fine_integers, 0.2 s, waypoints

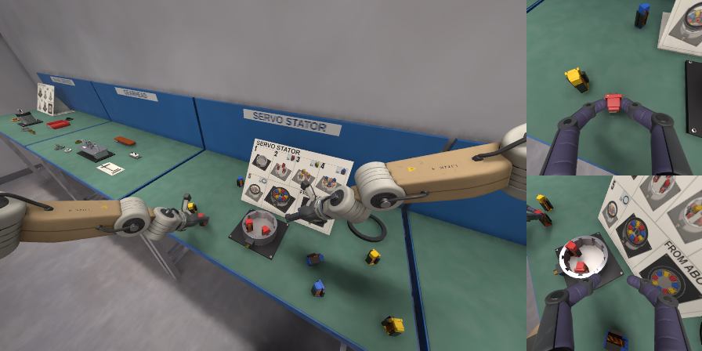R 506 -119 151, 57 33 -76, 50 -86 0, 37, tips 0 -27 146, 0 27 147. L 575 243 55, 68 -12 -72, -17 -98 0, 17, tips 0 16 146, 0 -17 147. Base. Head -1 37. Camera 107 -1 612, 80 -2 -60, -2 -100 0
50636,-11861,15119,-26876,-7282,-10035,3724,0,-2717,14585,0,2667,14669,57537,24299,5504,28427,-2501,11485,1735,0,1646,14613,0,-1749,14701,0,0,0,-226,6402

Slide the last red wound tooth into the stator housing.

50665,-11897,15099,-26860,-7303,-10030,3784,0,-2735,14591,0,2675,14676,57529,24294,5515,28405,-2674,11395,44,0,-1387,12840,0,2618,11789,-20,-40,10,-226,6402
